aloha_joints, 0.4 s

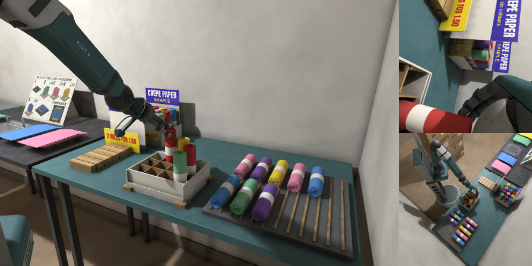R joints 54 17 120 -15 -62, 382 -489 155, -13 -73 -67, 99 -17 0, 33, tips 16 22 124, 20 70 125, 5 71 125. Torso joints 558. Base. Camera -407 -233 432, 85 -41 -32, -43 -90 0
[0.950, 0.297, 2.098, -0.260, -1.078, 0.34, 0.016, 0.022, 0.124, 0.020, 0.070, 0.125, 0.005, 0.071, 0.125, 0.558, 0.000, 0.000, 0.000]

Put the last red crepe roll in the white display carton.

[0.949, 0.321, 2.103, -0.288, -1.078, 0.19, 0.017, 0.040, 0.120, 0.020, 0.059, 0.123, 0.005, 0.063, 0.123, 0.558, 0.000, 0.000, 0.000]
